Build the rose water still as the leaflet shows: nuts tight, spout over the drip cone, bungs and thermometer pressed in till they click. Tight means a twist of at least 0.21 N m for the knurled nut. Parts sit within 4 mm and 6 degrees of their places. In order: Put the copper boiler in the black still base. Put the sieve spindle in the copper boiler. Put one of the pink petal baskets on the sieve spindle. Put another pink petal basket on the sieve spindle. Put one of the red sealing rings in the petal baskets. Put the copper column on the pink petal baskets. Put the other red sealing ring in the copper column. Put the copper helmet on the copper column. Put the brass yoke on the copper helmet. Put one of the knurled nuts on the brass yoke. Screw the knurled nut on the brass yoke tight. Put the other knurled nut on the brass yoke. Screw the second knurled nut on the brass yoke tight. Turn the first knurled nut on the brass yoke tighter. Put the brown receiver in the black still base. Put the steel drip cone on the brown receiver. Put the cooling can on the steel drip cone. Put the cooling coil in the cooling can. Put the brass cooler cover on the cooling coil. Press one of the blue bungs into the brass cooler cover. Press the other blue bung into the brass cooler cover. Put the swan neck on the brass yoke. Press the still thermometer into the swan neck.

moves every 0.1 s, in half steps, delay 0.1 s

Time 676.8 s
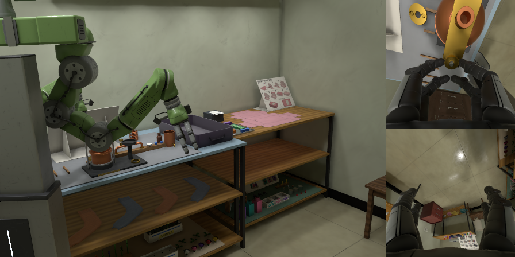C515 R493595556534594503492500600126t518426647i518574647m482574647r482426647e412584550 L354607665500600500574500433025t519522647i518480647m482491644r482509644e322556595

Lt500506500i500494500m500487502r500513502
L498492498t500503500i500496500m500488503r500513502
L496474498t500499500m500492502
L494456500502498500500r500505501e500488504
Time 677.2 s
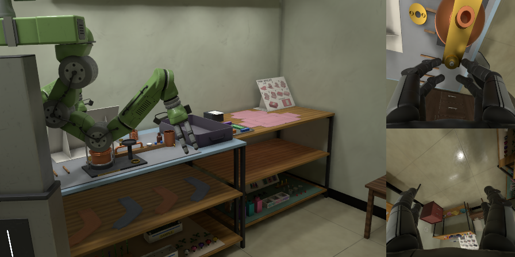C515 R492595556534594503492500600126t518426647i518574647m482574647r482426647e412584550 L354607665500600499574499433037t519528647i518474647m482479645r482521646e322555595

L488448497502488500500e496490502
L474458494504470498500e488496495
L454478493506442494500
L434504492506418492500
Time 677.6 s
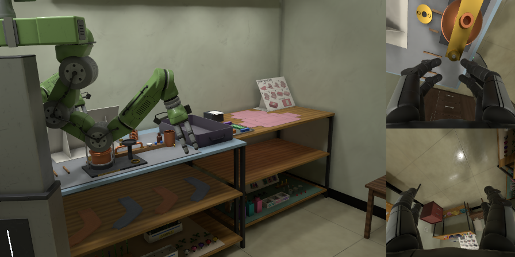C515 R493595556534594503492500600126t518426647i518574647m482574647r482426647e412584550 L352598665501600501580500440036t519526647i518474647m482475646r482525646e321553595

L420522491503402490500
L410538495498396492500
L400556504490396495500
L395562512484396499500
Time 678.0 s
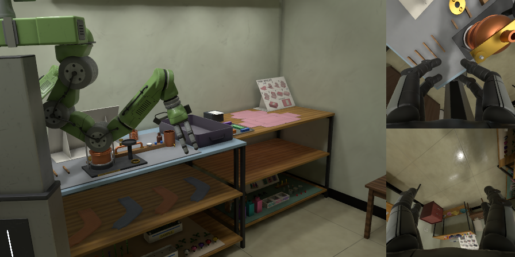C515 R492595556534594503492500600126t518426647i518574647m482574647r482426647e412584550 L336601664504600506600495501036t519526647i518474647m482475646r482525646e313563589

L395550514482398503500
L397528512484400505500
L399496506490402505500e465488516
L410474499494410504500
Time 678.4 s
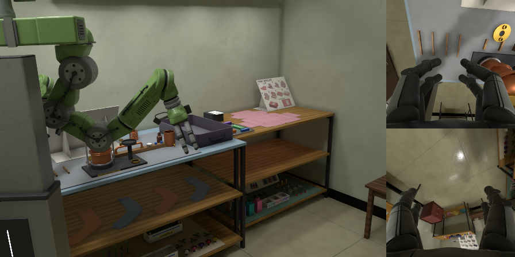C515 R492595556534594503492500600126t518426647i518574647m482574647r482426647e412584550 L315612666503600496573500568036t519526647i518474647m482475646r482525646e305568594

L432472494496430504500
L456484493498452502500
L478490497500476502500
hold
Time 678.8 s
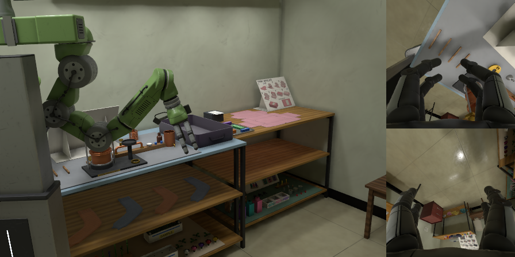C515 R492595556534594503492500600126t518426647i518574647m482574647r482426647e412584550 L301607665504600495529504596036t519526647i518474647m482475646r482525646e300565594

hold
hold
B501499499
B507492495
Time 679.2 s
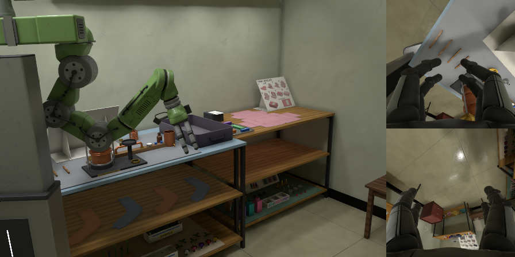C515 R492595556534594503492500600126t518426647i518574647m482574647r482426647e412584550 L300607665503600495526504596036t519526647i518474647m482475646r482525646e300565594

L500500498 B516480489
B525467482
B532458477
B536453474
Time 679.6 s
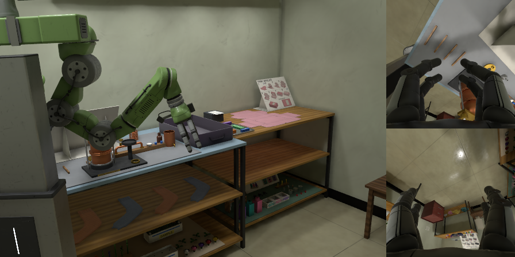C515 R498593556535594502495499600126t518426647i518574647m482574647r482426647e419584554 L309607671504600495529503596036t519526647i518474647m482475646r482525646e309565601

B536453474
B532457476
B525466481
B516478488
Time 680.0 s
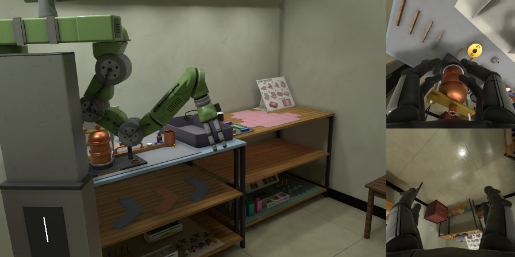C515 R522596562533594499502500600126t518426647i518574647m482574647r482426647e440584563 L342608690502600494536505593036t519526647i518474647m482475646r482525646e333565618

L487496491500500498500 B508490495
B508492495
B516485491
B527472484
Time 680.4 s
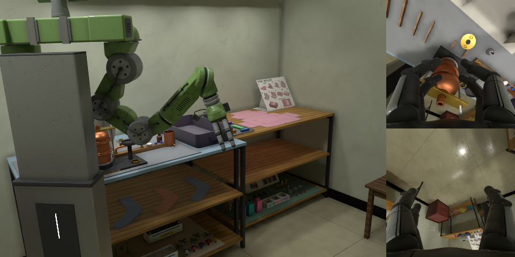C515 R528595561534594499505500600126t518426647i518574647m482574647r482426647e447584566 L351607694503600494538504592036t519526647i518474647m482475646r482525646e342565624

B536463480
B541457477
B541457477
B537460478
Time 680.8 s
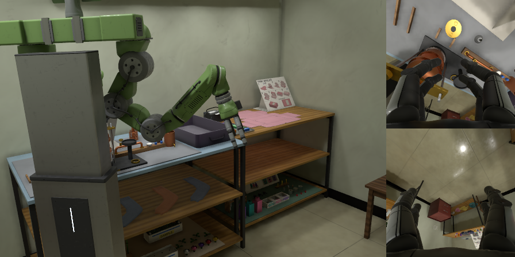C515 R543595565534594497510500600126t518426647i518574647m482574647r482426647e464584574 L373607707503600494543504590036t519526647i518474647m482475646r482525646e361565638

B530468482
B520480488
B509491494
B508494495
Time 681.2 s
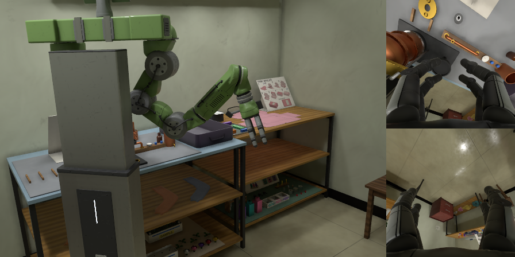C515 R560595568533594495515500599126t518426647i518574647m482574647r482426647e479584581 L398607719501600494548505588036t519526647i518474647m482475646r482525646e380565649

B517487491
B530476484
B539468479
B545463475
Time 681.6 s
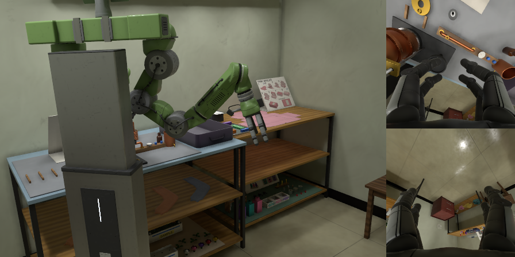C515 R562593567535594495518499598126t518426647i518574647m482574647r482426647e486584584 L404606722503600494550503586036t519526647i518474647m482475646r482525646e389565656

B547462474
B543465476
B535472481
B523481487
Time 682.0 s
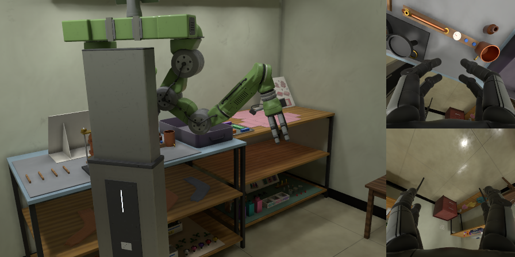C515 R586596574532594491525501597126t518426647i518574647m482574647r482426647e506584594 L439608740501600493556505583036t519526647i518474647m482475646r482525646e414565672

B511491494
B508494495
B516490491
B530481485
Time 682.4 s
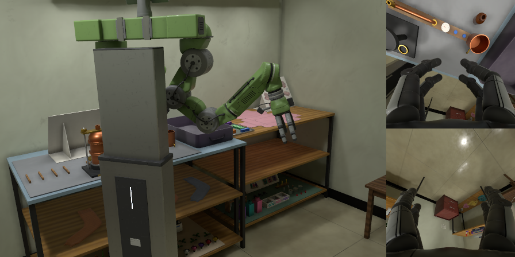C515 R590595573533594491527500596126t518426647i518574647m482574647r482426647e513584597 L448607743501600494558504581036t519526647i518474647m482475646r482525646e423565676

B541473480
B548468476
B549467474
B546469476
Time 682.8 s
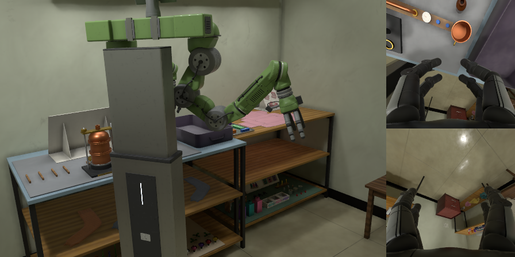C515 R603594577533594489532500595126t518426647i518574647m482574647r482426647e528584604 L470607754501600494563504578036t519526647i518474647m482475646r482525646e442565689

B538475481
B526483487
B512492493
B507496496
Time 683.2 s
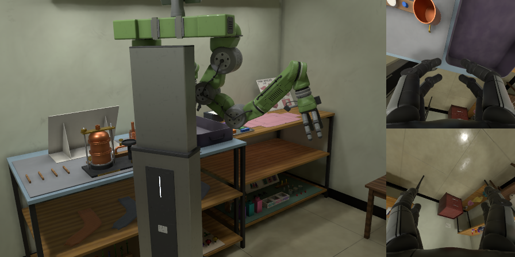C515 R619595580531594487538500593126t518426647i518574647m482574647r482426647e543584610 L496607764500600493567505574036t519526647i518474647m482475646r482525646e463565700

B514494493
B527487488
B539481483
B547477480
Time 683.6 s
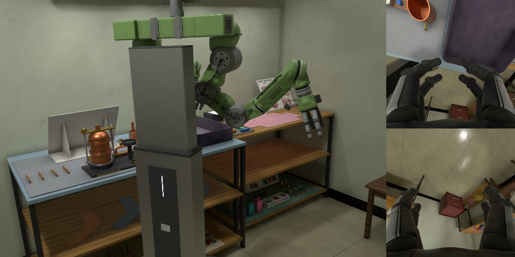C515 R620594579532594487540499592126t518426647i518574647m482574647r482426647e548584613 L501606765502600494568503573036t519526647i518474647m482475646r482525646e470565705

B551476478
B550476478
B545478480
B537482483
